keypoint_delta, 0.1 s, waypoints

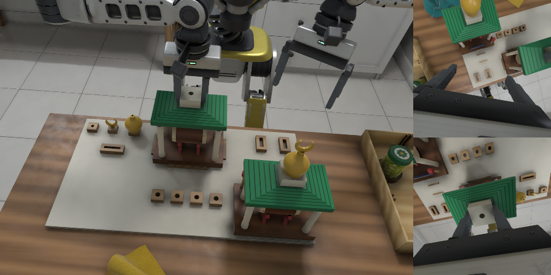R -5 494 545, 0 100 0, -100 0 4, 45. L 229 444 521, -19 94 -29, -85 0 53, 110. Base. Camera 701, 5 76 65, 100 -6 0

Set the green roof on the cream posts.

R501504500474500501526500499 L499500501501501498502500500
